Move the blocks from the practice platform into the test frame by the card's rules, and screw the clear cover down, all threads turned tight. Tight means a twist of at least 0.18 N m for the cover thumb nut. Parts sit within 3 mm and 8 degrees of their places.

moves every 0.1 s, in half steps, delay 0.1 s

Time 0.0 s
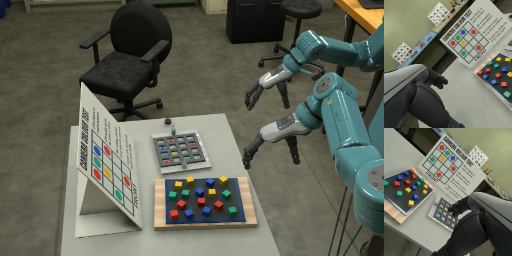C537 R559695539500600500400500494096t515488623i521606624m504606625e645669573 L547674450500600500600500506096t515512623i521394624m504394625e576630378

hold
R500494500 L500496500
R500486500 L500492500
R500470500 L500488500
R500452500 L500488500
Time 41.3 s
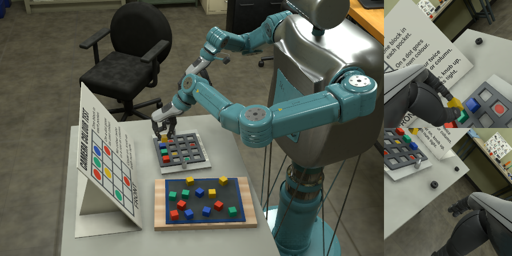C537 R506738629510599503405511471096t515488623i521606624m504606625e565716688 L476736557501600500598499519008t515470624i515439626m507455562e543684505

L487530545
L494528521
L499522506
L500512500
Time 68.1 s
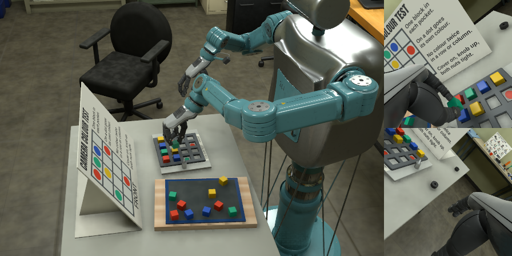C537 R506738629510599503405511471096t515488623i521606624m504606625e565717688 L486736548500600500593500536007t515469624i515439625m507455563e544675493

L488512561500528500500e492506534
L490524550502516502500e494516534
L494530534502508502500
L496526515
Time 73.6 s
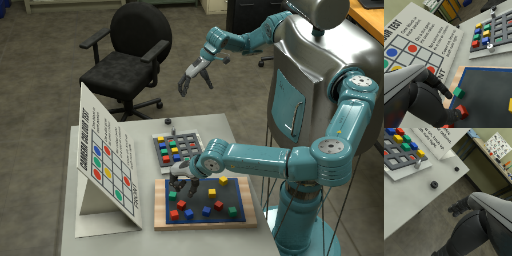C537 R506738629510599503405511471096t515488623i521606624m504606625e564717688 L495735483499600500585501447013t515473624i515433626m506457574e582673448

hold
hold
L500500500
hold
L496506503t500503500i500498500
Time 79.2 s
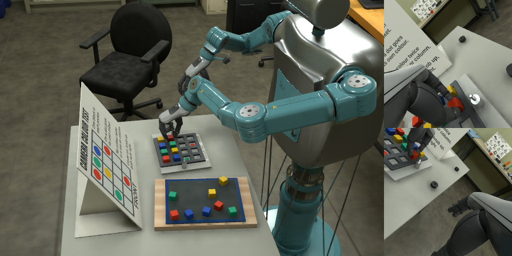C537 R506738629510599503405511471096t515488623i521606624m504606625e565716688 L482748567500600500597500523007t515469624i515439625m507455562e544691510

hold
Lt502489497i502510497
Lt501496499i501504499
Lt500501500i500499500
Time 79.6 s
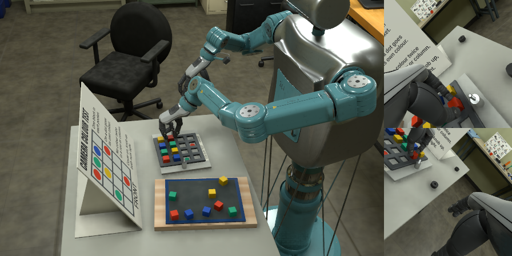C537 R506738629510599503405511471096t515488623i521606624m504606625e565716688 L482748567500600500597500523008t516470624i516438626m507455562e544691510

Lt500501500
Lt500502500i500498500
Lt500502500i500498500
Lt500503500i500497500
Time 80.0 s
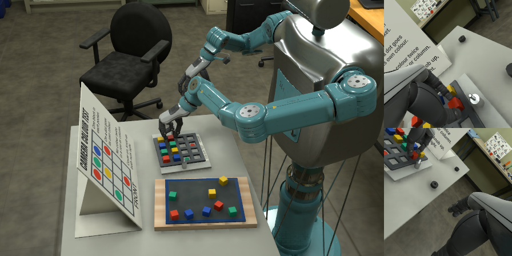C537 R506738629510599503405511471096t515488623i521606624m504606625e565716688 L482748567500600500597500523011t515472624i516437625m507455562e544691510

Lt500502500i499497500
Lt500501500i499496500
hold
Lt500499500
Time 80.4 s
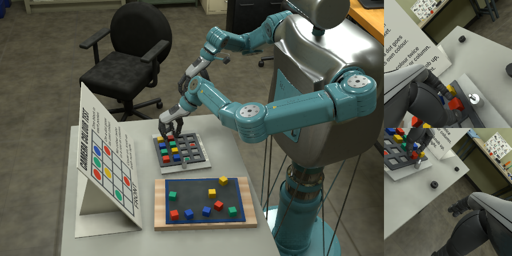C537 R506738629510599503405511471096t515488623i521606624m504606625e565716688 L482748567500600500597500523014t515474624i515436625m507455562e544691510

hold
L500502500i499496501
hold
L502500500
L500498500
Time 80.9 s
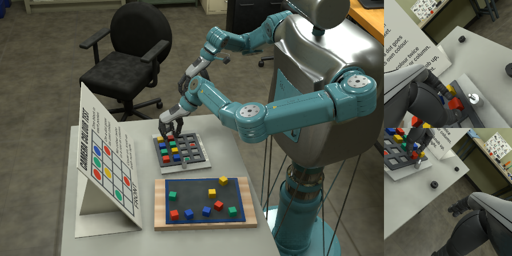C537 R506738629510599503405511471096t515488623i521606624m504606625e565716688 L482748567500600500597500523014t515473624i515434625m507455562e544691510

L500494500i500497500
L500486500
L500474500i500499500
L501456494i500501500m500501505
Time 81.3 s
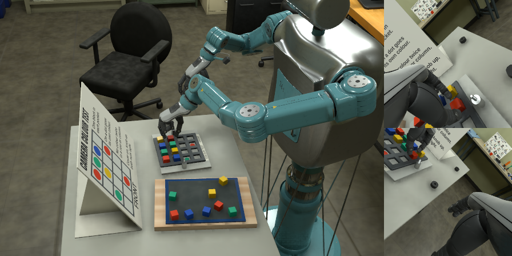C537 R506738629510599503405511471096t515488623i521606624m504606625e565716688 L482745567500600500597500523015t515473624i515432625m507455562e543690509

L502446479500502500500m500501506
L505456446500508500500m500500507
L508474415500514498500i500501500m500500506e514482408
L508490397500516498500m500500505e524486394
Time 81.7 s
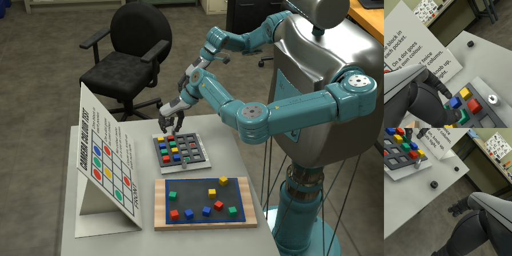C537 R506738629510599503405511471096t515488623i521606624m504606625e565716688 L483736557500600500598500518014t515473624i515432626m507456570e544685497

L510498395500518500500e534492395
L510500395500520500500m499500502e543496399
L510498395500520500500e551494406
L510500395500518498500m500500501e554492413
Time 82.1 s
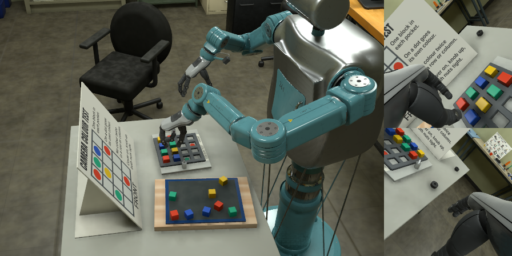C537 R506738629510599503405511471096t515488623i521606624m504606625e565717688 L485735535499600500600501504013t515473624i515433626m506457574e553684476

L510502395500518498500e557490421
L510500395500518500500
L510500395500518500500
L509500401500518498500
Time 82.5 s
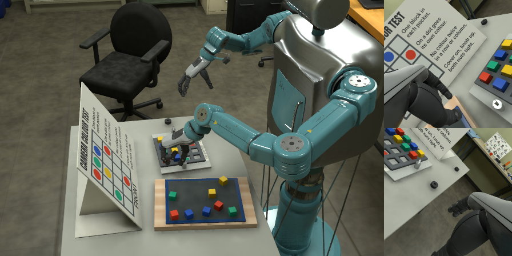C537 R506738629510599503405511471096t515488623i521606624m504606625e565717688 L487736512500600500600500491013t515473624i515433626m507457574e566682460

L509500409500516498500
L507500424500512500500
L506500440500508500500
L503500459
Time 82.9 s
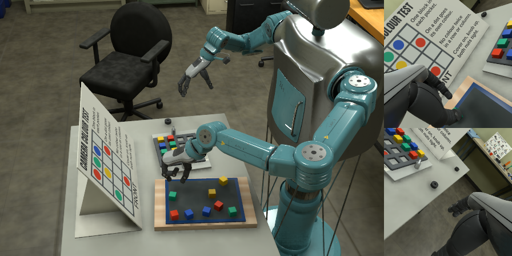C537 R506738629510599503405511471096t515488623i521606624m504606625e565717688 L489735496500600500598500481013t515473624i515433626m507457574e575681453

L501500473e511492492
Le505492495
hold
hold
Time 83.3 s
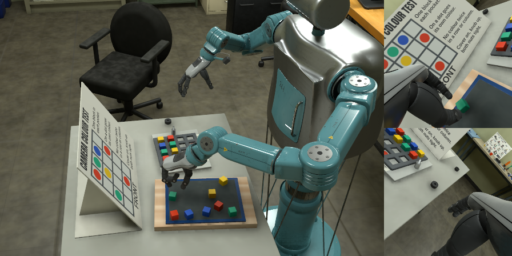C537 R506738629510599503405511471096t515488623i521606624m504606625e565717688 L489736492500600500598500481013t515473624i515433626m507457574e576680452

L500500500
L500502500t500503500i500498500
L492514501
L482526503t500502500
L484534503
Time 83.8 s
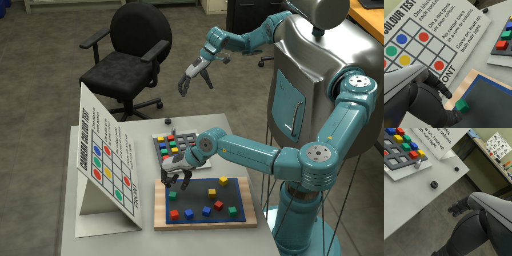C537 R506738629510599503405511471096t515488623i521606624m504606625e564717688 L488738493500600500598500481017t515476624i515431626m507456574e574681453

L492534501
L498530500
L498524500
L498512500
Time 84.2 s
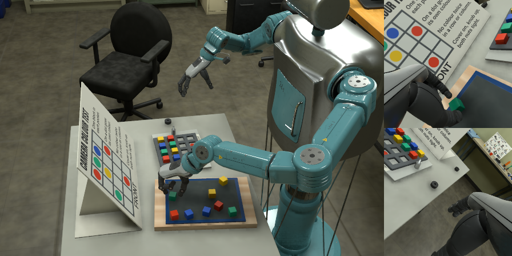C537 R506738629510599503405511471096t515488623i521606624m504606625e564717688 L486745493500600500598500481017t515476624i515431626m507456574e573685454

hold
hold
L502500500t500496500i500504500
Lt500494500i500506500
Li500506500
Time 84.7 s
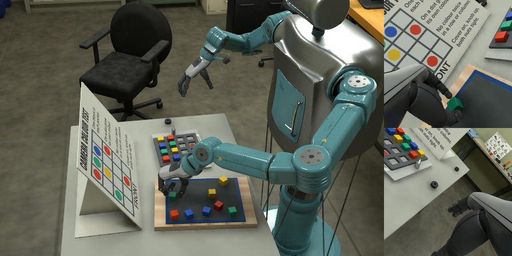C537 R506738629510599503405511471096t515488623i521606624m504606625e564717688 L486745493500600500598500481012t515473624i515434626m507456574e573685454

Lt500495500i501506500
Lt500496500i501506500
Lt500497499i500505499
Lt501491497i501509496m500500498
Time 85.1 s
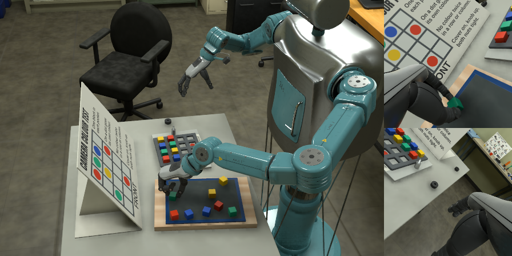C537 R506738629510599503405511471096t515488623i521606624m504606625e564717688 L486745493500600500598500481008t515470625i515438626m507456574e573685454

Lt501486495i502514494m500500497
L500498500t501485495i502513495m500500497
L500490500i502513496m500500497
L500478502m500500497
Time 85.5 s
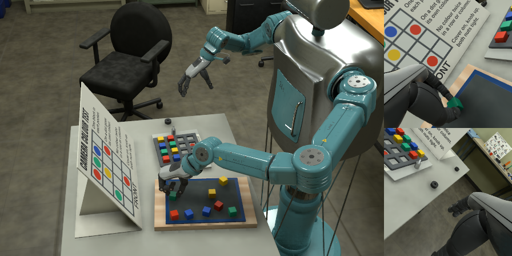C537 R506738629510599503405511471096t515488623i521606624m504606625e564717688 L487744493500600500598500481007t515469624i515439625m507456571e574684454

L502462514m500500497
L506454533500496500500m500500497
L513466565500486500500
L518482590500478500500i502514495m500500497e468496524
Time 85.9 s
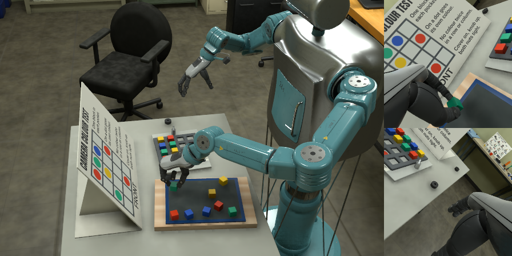C537 R506738629510599503405511471096t515488623i521606624m504606625e564717688 L488737500500600500599500486007t515469624i515438625m507456567e572682455

L520494602500474500500e456502536
L520498604500472500500m500500497e449508547
L522500606500472500500e447516556
L522500604500474500500e444514565
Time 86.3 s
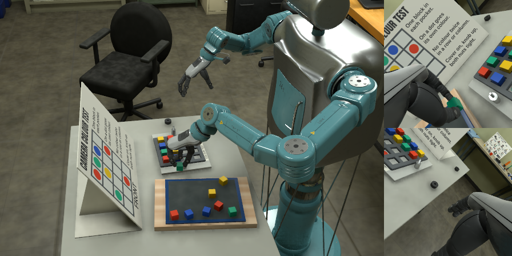C537 R506738629510599503405511471096t515488623i521606624m504606625e565716688 L492736522500600500600500505007t515469624i515439625m507456564e562684464

L519504598500476500500i502514496m500499499e445512570
L517508588500478500500
L514518569500486500500
L510528547500494500500
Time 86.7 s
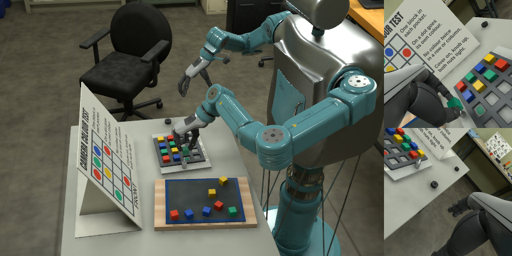C537 R506738629510599503405511471096t515488623i521606624m504606625e564717688 L496737540500600500598500520007t515469624i515438626m507455563e552687478

L506530523
L501524508
L500512500
hold
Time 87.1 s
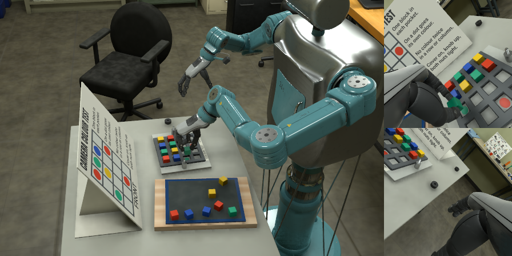C537 R506738629510599503405511471096t515488623i521606624m504606625e564717688 L497742543500600500598500521007t515469624i515438626m507455563e551690481

hold
L500500500
L500502500500498500500
L500508500
L500516500500498500500
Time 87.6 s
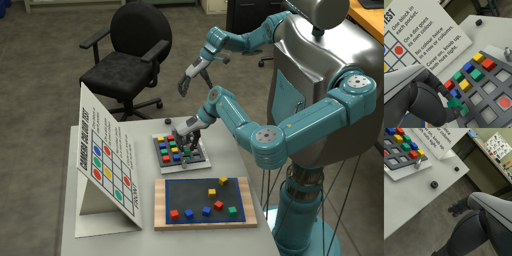C537 R506738629510599503405511471096t515488623i521606624m504606625e564717688 L497743543500600500598500522007t515469624i515438626m507455563e551690481

L500520500500498500500
L500522500
L500520500
L500514500
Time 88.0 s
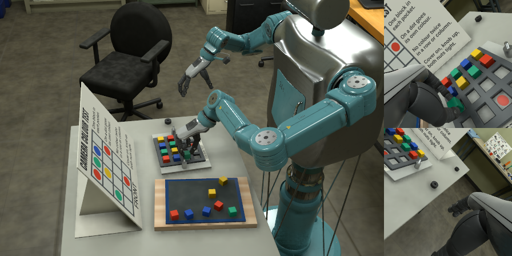C537 R506738629510599503405511471096t515488623i521606624m504606625e564717688 L497747543500600500597500523007t515469624i515438626m507455563e552693482

L500508500
hold
hold
hold
Lt501493499i501507498
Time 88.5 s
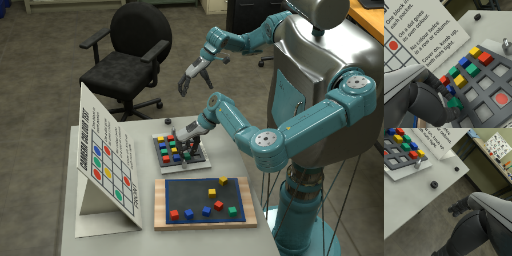C537 R506738629510599503405511471096t515488623i521606624m504606625e564717688 L497748543500600500597500523007t515469624i515438626m507455563e552693482

Lt499500500i500501500
Lt500501500i500499500
Lt500501500i500498500
Lt500501500i500498500
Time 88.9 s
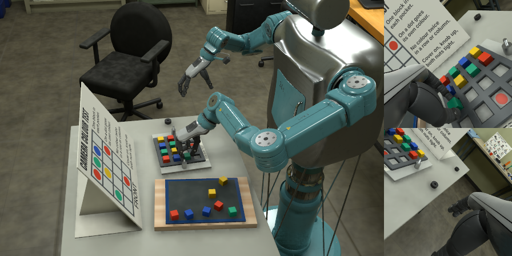C537 R506738629510599503405511471096t515488623i521606624m504606625e564717688 L497748543500600500597500523010t515471624i515437626m507455563e552693482

Lt500502500i500497500
hold
Li500497500
Lt500499500
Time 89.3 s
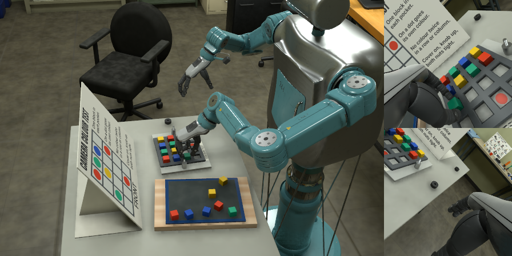C537 R506738629510599503405511471096t515488623i521606624m504606625e564717688 L497748543500600500597500523013t515473624i515435625m507455563e552693482

Li499497500
hold
Li499497500
L500500500
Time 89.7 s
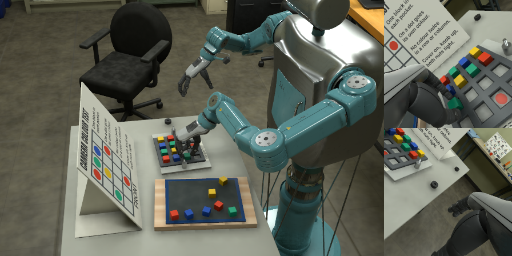C537 R506738629510599503405511471096t515488623i521606624m504606625e564717688 L497748543500600500597500523012t515472624i515435625m507455563e552693482

hold
L500498500i499497501
L500496500i500497501
L500490500e498488498
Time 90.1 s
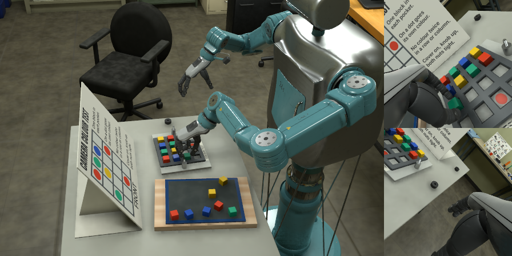C537 R506738629510599503405511471096t515488623i521606624m504606625e564717688 L497748543500600500597500523013t515472624i515432626m507455563e552693482

L500480500e495482497
L501464496t500501500m500501504
L506446487500502500500i500501500m500501506
L514446465500512500500m500500506
